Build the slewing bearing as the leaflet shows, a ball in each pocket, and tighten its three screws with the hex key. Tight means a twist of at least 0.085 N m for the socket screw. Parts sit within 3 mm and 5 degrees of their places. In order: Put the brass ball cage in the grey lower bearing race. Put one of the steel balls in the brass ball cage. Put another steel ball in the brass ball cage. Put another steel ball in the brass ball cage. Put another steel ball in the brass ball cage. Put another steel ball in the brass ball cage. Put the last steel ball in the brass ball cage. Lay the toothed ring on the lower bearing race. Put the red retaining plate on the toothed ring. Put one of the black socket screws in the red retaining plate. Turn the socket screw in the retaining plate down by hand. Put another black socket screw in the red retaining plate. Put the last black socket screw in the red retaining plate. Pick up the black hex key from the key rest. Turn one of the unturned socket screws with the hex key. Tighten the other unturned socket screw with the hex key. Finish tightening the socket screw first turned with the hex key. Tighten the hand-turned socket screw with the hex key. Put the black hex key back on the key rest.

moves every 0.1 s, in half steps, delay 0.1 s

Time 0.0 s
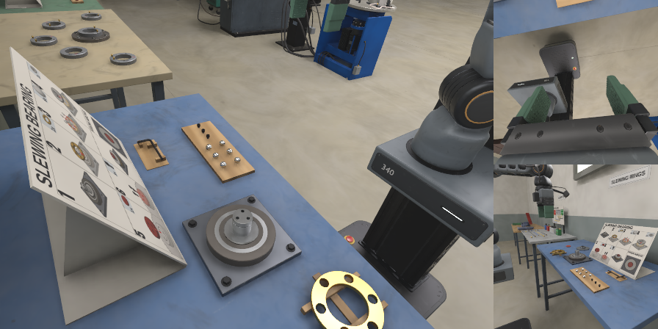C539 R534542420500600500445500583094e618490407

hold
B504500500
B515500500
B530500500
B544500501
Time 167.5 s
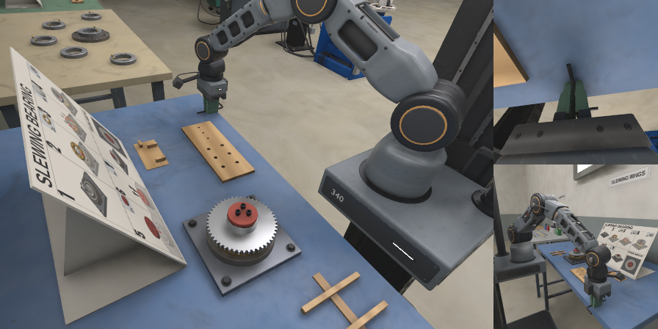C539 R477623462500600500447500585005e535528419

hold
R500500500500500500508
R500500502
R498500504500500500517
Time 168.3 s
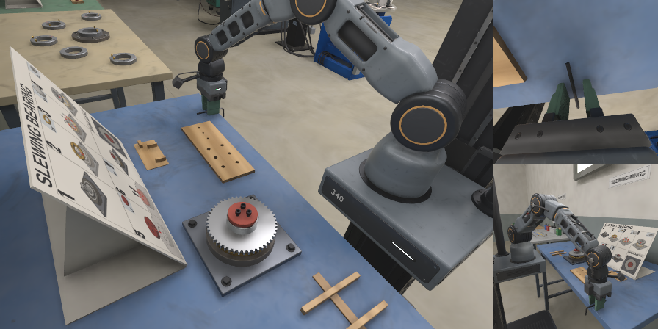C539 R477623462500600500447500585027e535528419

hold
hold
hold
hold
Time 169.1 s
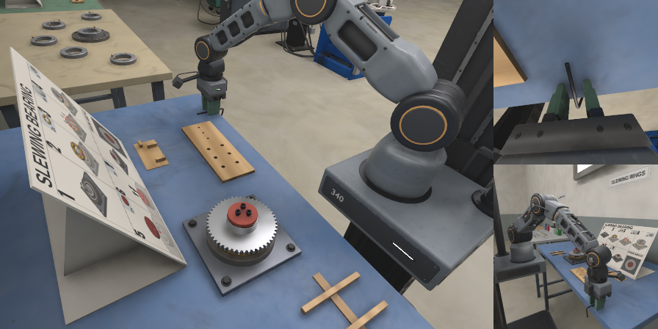C539 R477623462500600500447500585027e535528419

hold
hold
hold
hold
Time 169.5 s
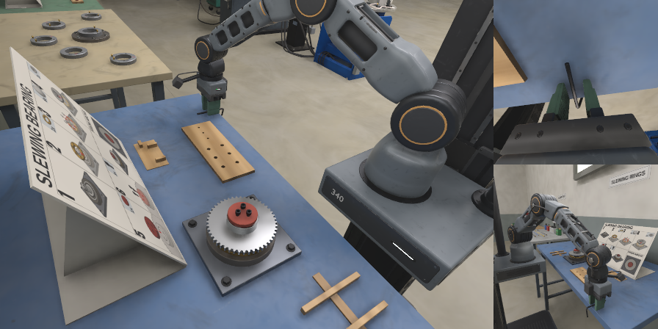C539 R477623462500600500447500585027e535528419

hold
hold
hold
hold
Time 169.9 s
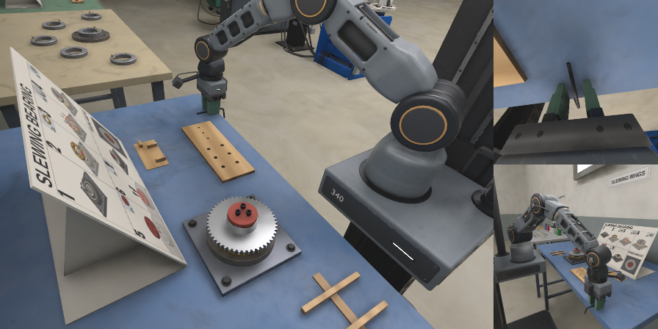C539 R477623462500600500447500585027e535528419

hold
hold
hold
hold
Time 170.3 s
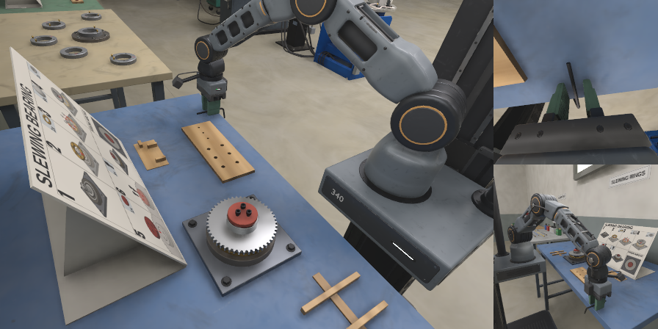C539 R477623462500600500447500585027e535528419

R515496509500502500504
R531492520500502500506
R540494525500500500500
R537500521500500500507
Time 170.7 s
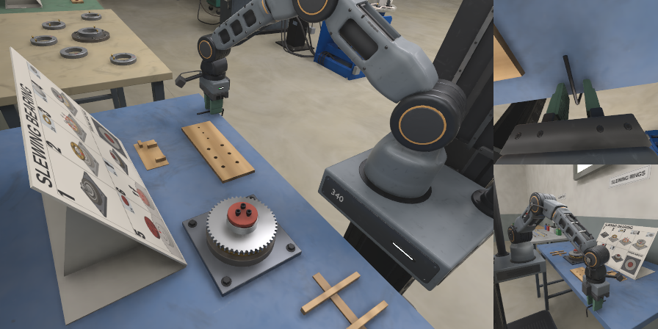C539 R480622464500600500448500585027e537527420

R527502516
R519502511
R512500507
hold
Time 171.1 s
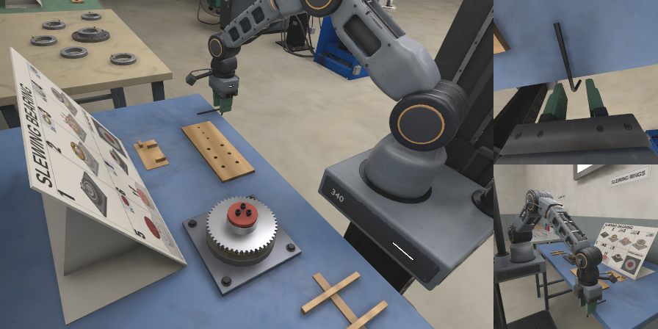C539 R486622468500600500448500585034e540525422

hold
hold
hold
R500504500
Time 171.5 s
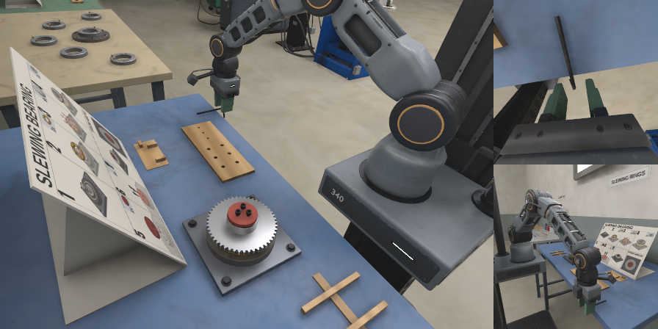C539 R487622468500600500448500585034e540525422

R500508498
R500510498
R500512498
R498512500
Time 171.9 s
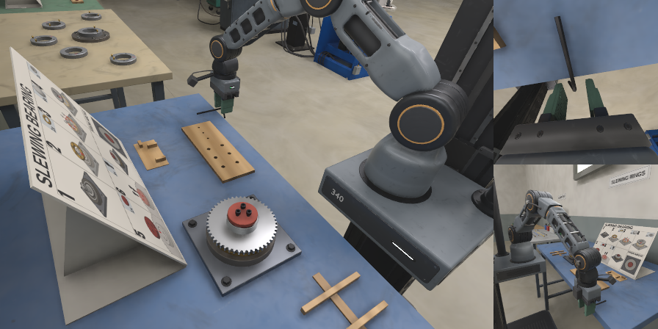C539 R487623468500600500448500585034e540525422

R498510500
R500508500
R500508500
R500506500
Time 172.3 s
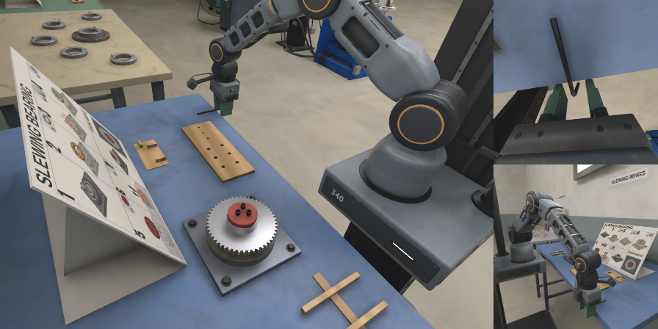C539 R487625468500600500448500585034e539527422

hold
hold
hold
R500500500500502500467
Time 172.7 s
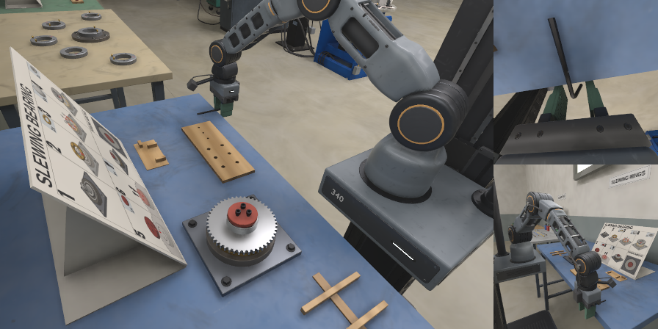C539 R487626468500600500448500585034e539527423

hold
R500500500500500500500
hold
hold
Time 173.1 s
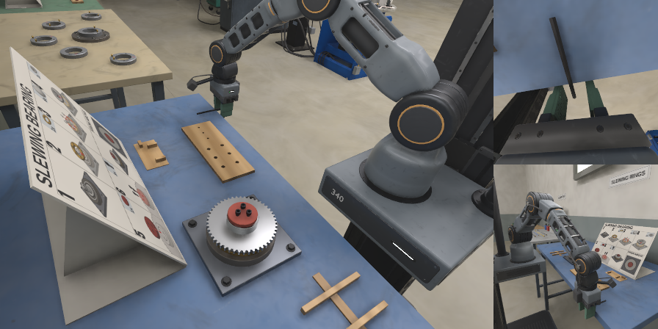C539 R487626468500600500448500586031e539527423

hold
hold
hold
hold
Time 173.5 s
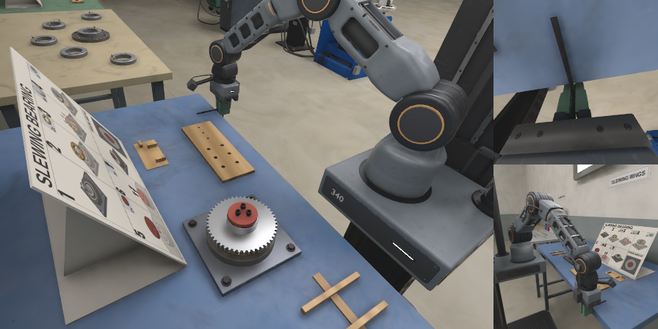C539 R486626468500600500448500585005e539527423

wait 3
R502484498
R502466498
R502442494
R501430486500498500500
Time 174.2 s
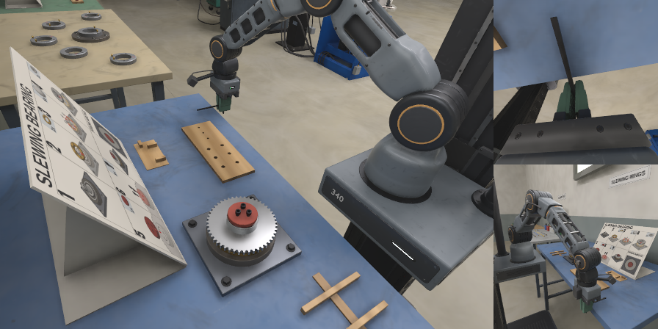C539 R487622467500600500448500585005e540525422

R501422464500496500500
R502426440
R503438426500496498500
R506454420
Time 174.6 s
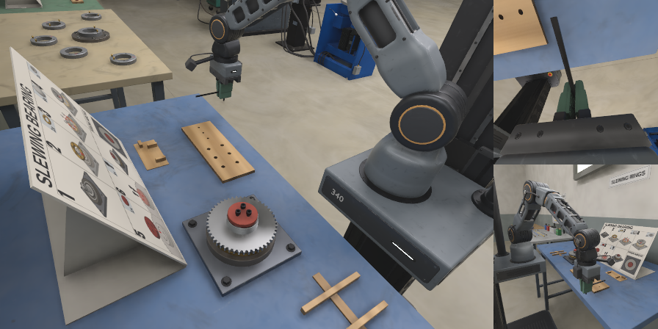C539 R487606459499600501446499584005e544515415

R504466416498498500500
R504470414
R506472412
R508476410
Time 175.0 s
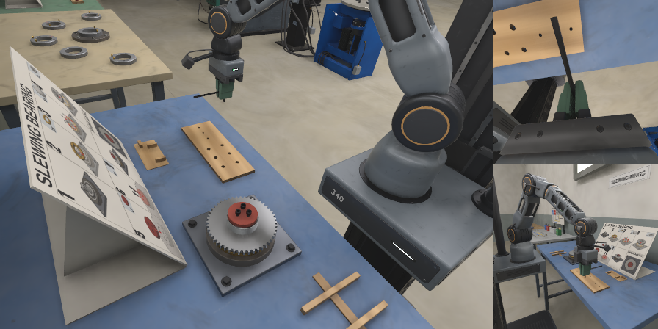C539 R488599441499600501445499584005e549505404

R509478406
R509480406
R509482404
R513484403
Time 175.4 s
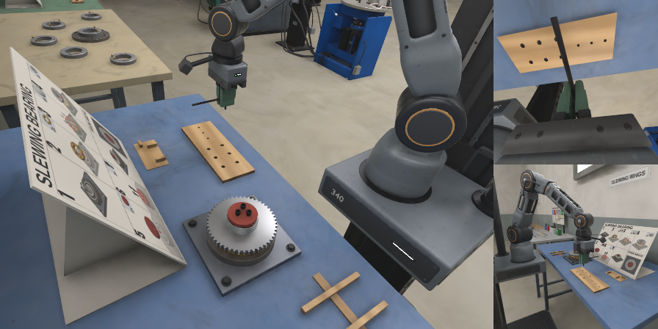C539 R490594422500600501445499584005e555499394

R515488401
R517490401
R515490399
R513490397
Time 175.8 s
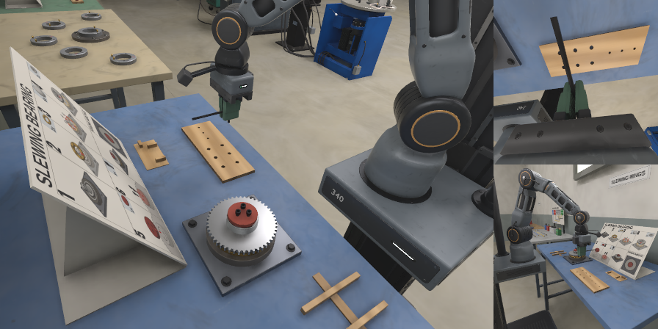C539 R493592401500600501445499584005e561495386

R511492397
R509494398
R509494400
R511496399
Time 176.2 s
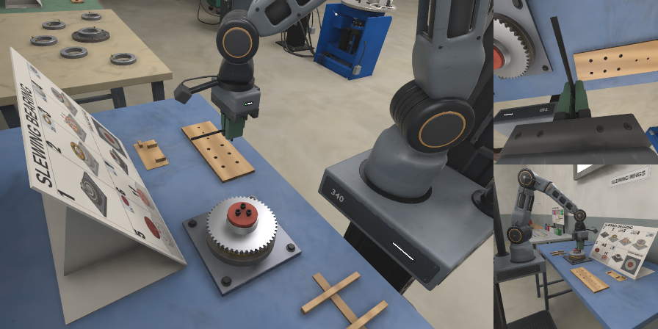C539 R496590380500600501445499584005e566493379

R511496397
R508498394
R506504394
R506512396
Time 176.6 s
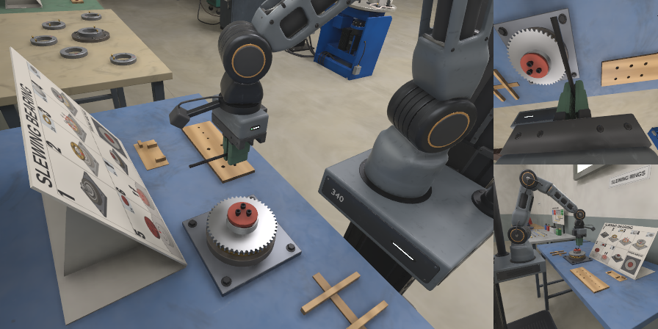C539 R498589358500600501445499584005e568492374

R506512414
R507510434
R507512460
R508514478
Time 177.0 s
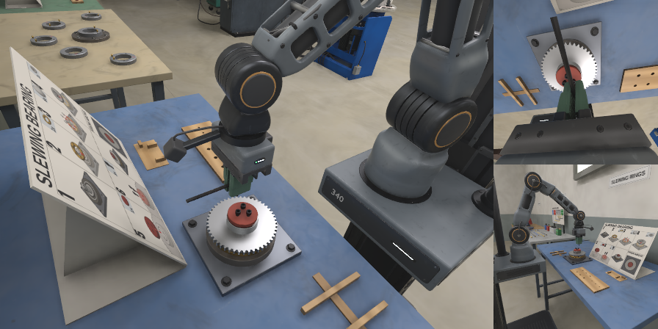C539 R500592342500600500445499584005e565494369

R505516488
R502514494
R500510498
R500504500
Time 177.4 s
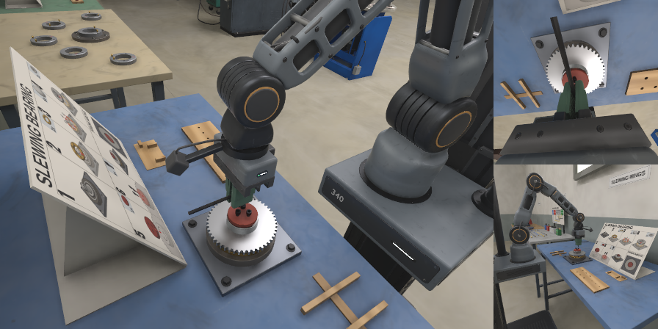C539 R501595340500600500445500584005e564494367

hold
hold
R500500498
hold
R500500496
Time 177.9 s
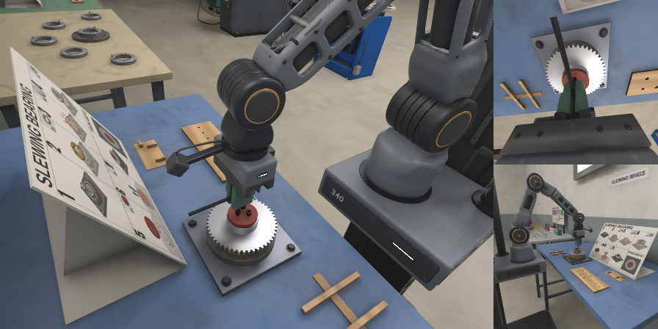C539 R501595340500600500445500584005e563495367

hold
hold
R502500500
hold
R500500500
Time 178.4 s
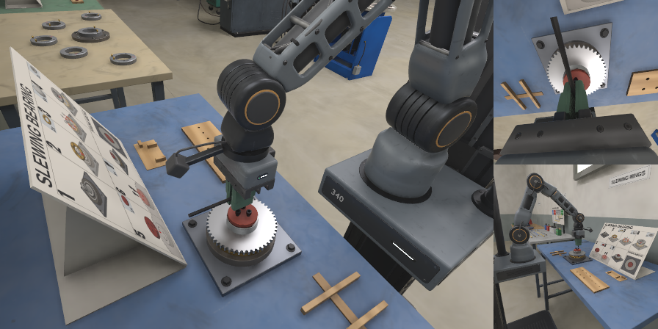C539 R501595339500600500445500584005e563495367

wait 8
R500498500
hold
R500498500
hold
hold
hold
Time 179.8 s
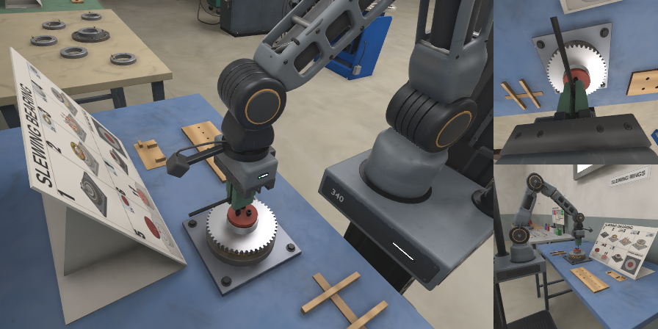C539 R501595339500600500445500584005e564495367

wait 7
R500502500
hold
R500504500
hold
R500504500
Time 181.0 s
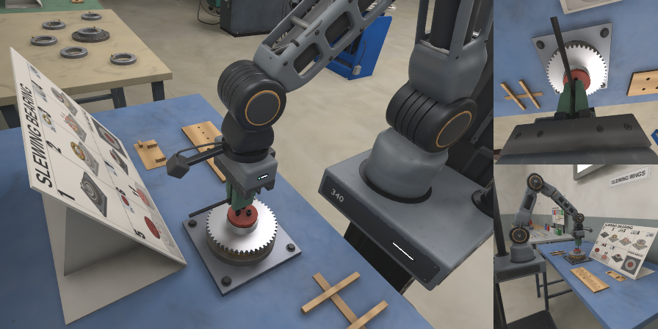C539 R501595339500600500445500584005e563495367

hold
R500504500
hold
R500504500
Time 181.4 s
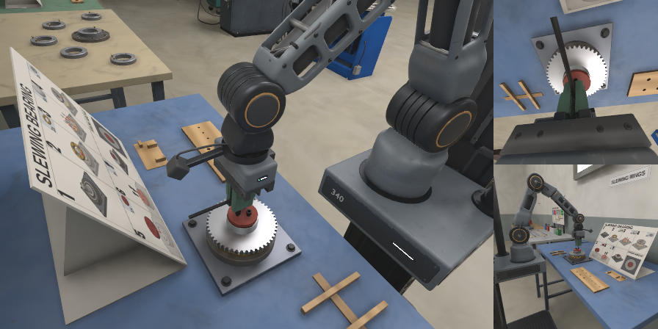C539 R501596339500600500445500584005e563495367

hold
R500502500
R500502500
R500504500
hold
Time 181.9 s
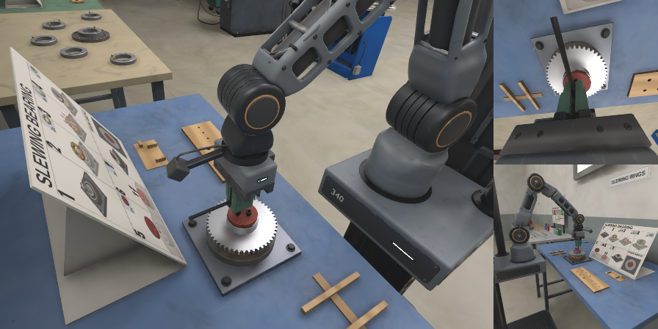C539 R501597339500600500445500584005e563495366

hold
R500500500
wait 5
R500502500
hold
R500504500
hold
R502502500
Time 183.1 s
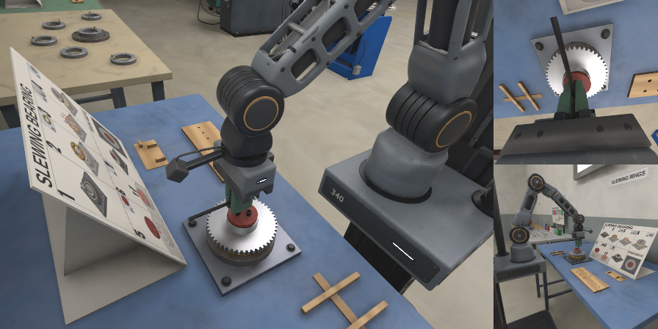C539 R501597339500600500445500584005e562495366

R502502500
R502504502
hold
hold
R500504500
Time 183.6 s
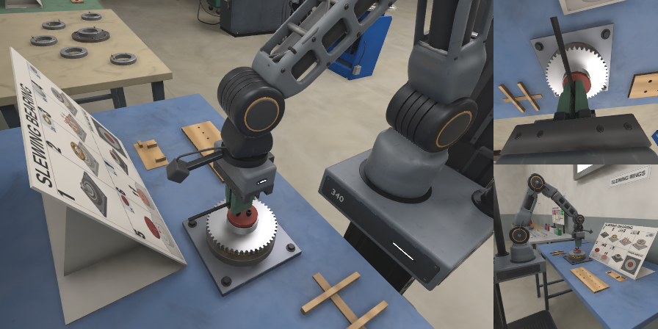C539 R501597339499600500445500584005e562495366

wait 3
R498504500
hold
hold
R500502500
hold
R500504500
hold
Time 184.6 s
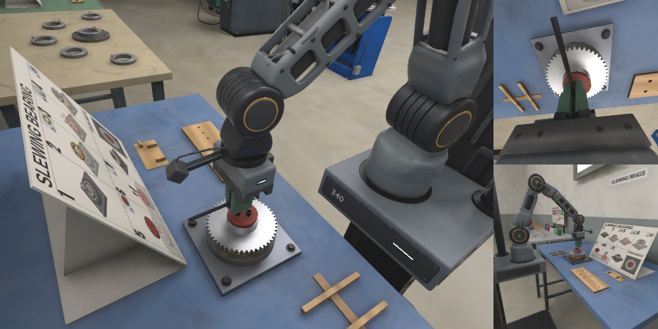C539 R501597339500600500445500584005e562495366

hold
hold
R500502498
hold
R500504500
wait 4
R500502502
hold
R500504502
hold
R500504500
hold
hold
hold
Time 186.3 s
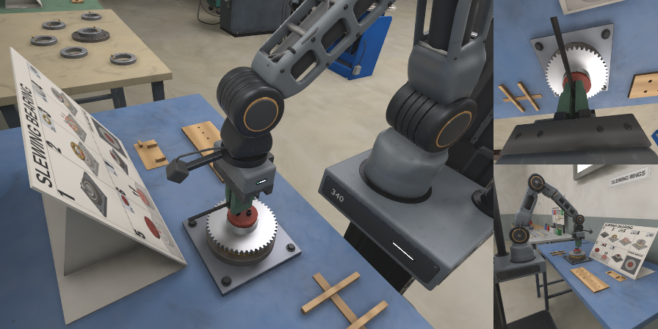C539 R501597339500600500445500584005e562495366

R500502500
hold
R500504500
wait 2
R500498500502500500500
R500498500504500500500
R500496500506500500500
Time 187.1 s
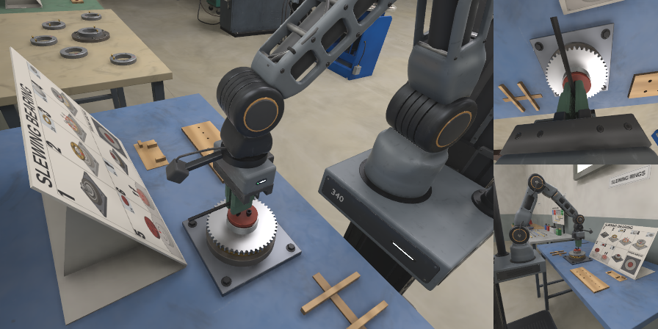C539 R501597339500600500445499584005e562495366

R500494500508500501500
hold
hold
hold
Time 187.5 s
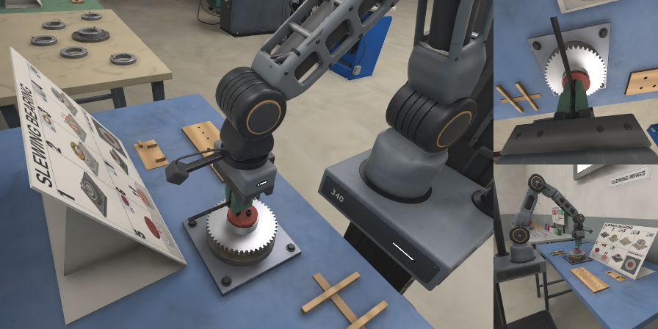C539 R501597339499600505445496584005e562495365

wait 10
R502498500500500498500
hold
R500500500
hold
hold
hold
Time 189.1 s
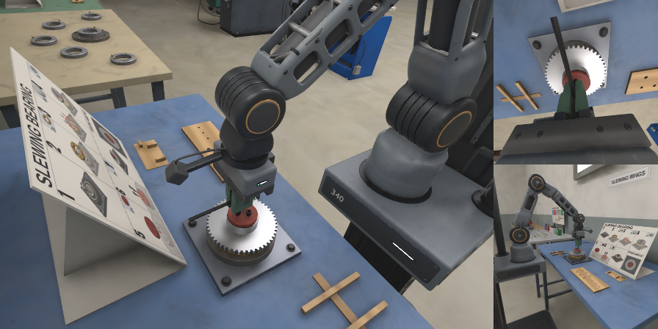C539 R501596339500600505445496584005e562495365

hold
hold
hold
hold
hold
R502500500
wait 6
R498502500
R498504500
R500506500
R500506500
hold
hold
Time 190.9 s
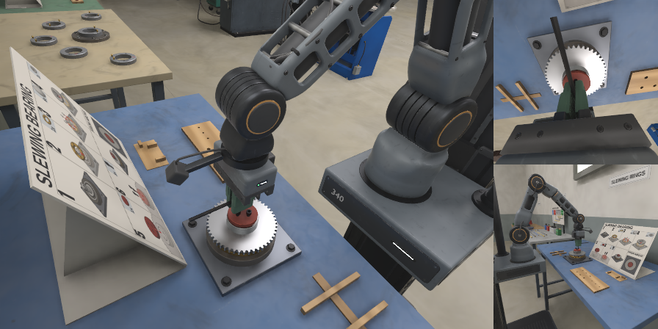C539 R501597339500600505445496584005e562495365

hold
R500500500
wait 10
R500502500
R500504500
hold
R502504500500504500500
R502504500500510500500
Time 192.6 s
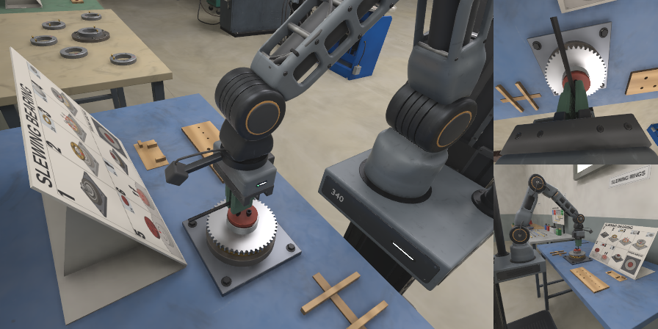C539 R501597339500600505445496584005e562495365

R502504500500514500500
R502504500500516498500
R502504500500518498500
R502502500500518498500
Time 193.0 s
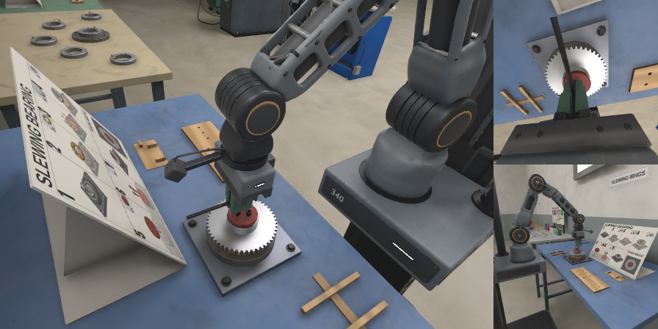C539 R501597339500600505453496588005e562496365

R502502500500518500500
R502504500500518500500
R500500500500494500500
hold
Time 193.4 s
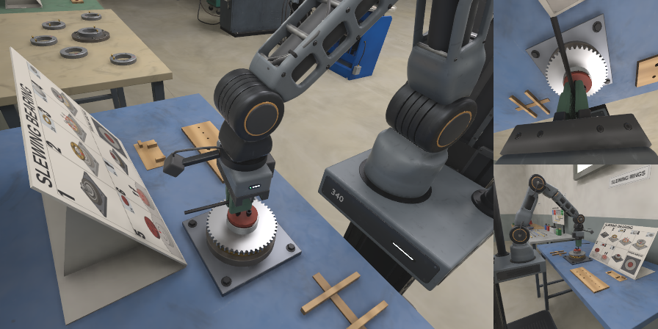C539 R501597339500600505465496593005e561496365

hold
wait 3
R500502500
R500504500
R500506500
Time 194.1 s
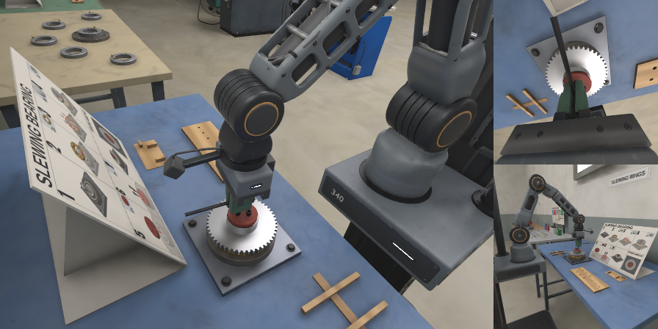C539 R501597339500600505459496591005e561496365

R500506500
hold
hold
R500504500
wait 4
R500506500
hold
R500508500
hold
R500508500500508500500
R500508500500522500500
R502508500500534500500
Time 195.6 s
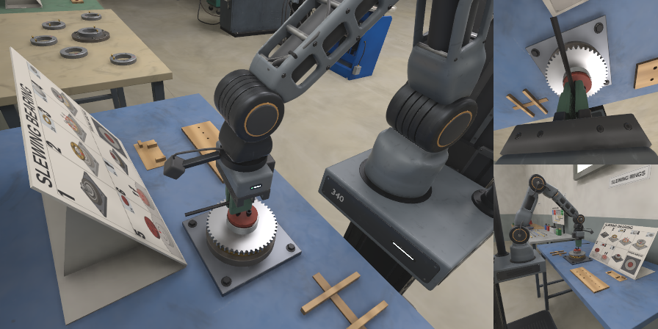C539 R501597339500600505461496592005e561496365

R500508500500538498500
R502508500500538498500
R502508500500538500500
R502508500500538500500
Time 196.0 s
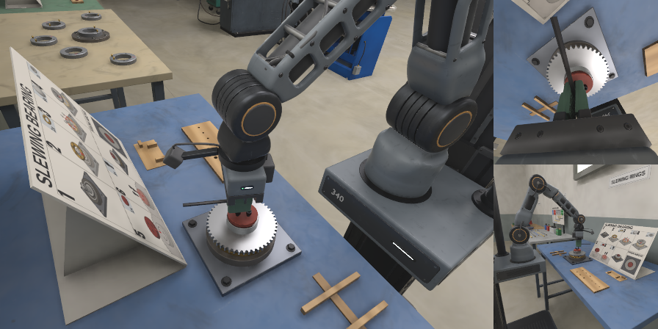C539 R501597339502600504485496599005e561496365

R502508500500538498500
R502508500500540498500
R502508500500540500500
R502506500500538500500
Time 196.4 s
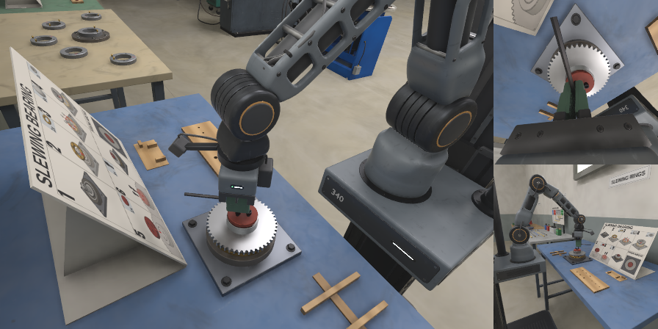C539 R501597339503600504513496599005e560496365

R502508500500538498500
R502508500500538498500
R502508500500538500500
R502508498500538500500
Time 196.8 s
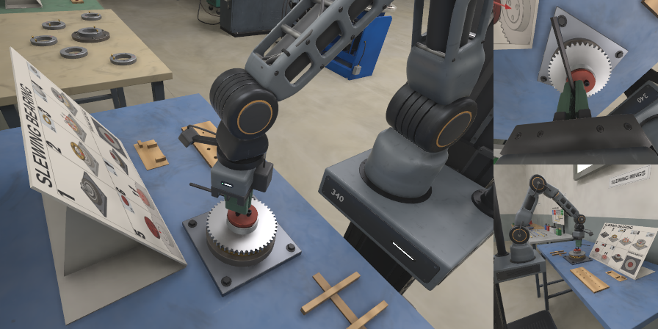C539 R501597339503600503539496592005e560496365

R502508500498538498500
R502508500498538498500
R500508500500540498500
R502508500500540500500
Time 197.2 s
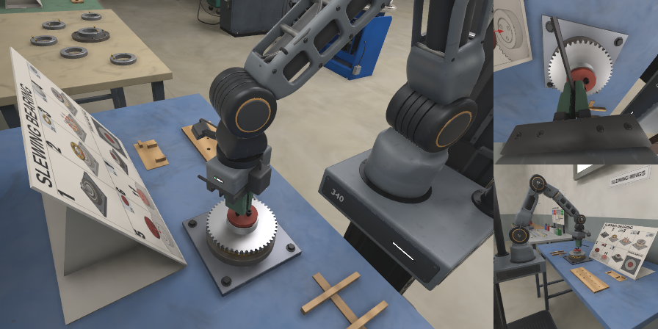C539 R501597339504600501562497578005e560496365

R502508500500538500500
R502508500500538500500
R500508500500538498500
R500508500500538498500
